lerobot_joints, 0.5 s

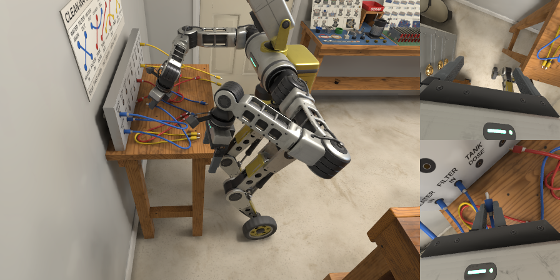R joints 88 12 -93 88 61 -96 108, 516 -42 898, 40 -25 -88, -53 -85 0, 16. L joints 116 91 -93 124 -83 100 -146, 337 380 1011, 20 0 -98, 0 -100 0, 110. Torso joints 354. Base. Camera 442 920 1590, -14 -71 -69, -99 15 4
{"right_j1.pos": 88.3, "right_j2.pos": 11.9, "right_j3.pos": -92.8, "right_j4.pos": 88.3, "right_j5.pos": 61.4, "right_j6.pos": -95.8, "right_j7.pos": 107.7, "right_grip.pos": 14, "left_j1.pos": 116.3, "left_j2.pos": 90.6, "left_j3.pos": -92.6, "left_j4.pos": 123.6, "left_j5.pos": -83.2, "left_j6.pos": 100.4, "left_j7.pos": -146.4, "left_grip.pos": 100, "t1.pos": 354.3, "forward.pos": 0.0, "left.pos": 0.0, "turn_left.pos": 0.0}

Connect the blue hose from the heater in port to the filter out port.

{"right_j1.pos": 91.6, "right_j2.pos": 12.8, "right_j3.pos": -90.6, "right_j4.pos": 82.9, "right_j5.pos": 60.3, "right_j6.pos": -81.9, "right_j7.pos": 77.0, "right_grip.pos": 0, "left_j1.pos": 116.3, "left_j2.pos": 90.6, "left_j3.pos": -92.5, "left_j4.pos": 123.7, "left_j5.pos": -83.2, "left_j6.pos": 100.5, "left_j7.pos": -146.3, "left_grip.pos": 100, "t1.pos": 354.3, "forward.pos": 0.0, "left.pos": 0.0, "turn_left.pos": 0.0}
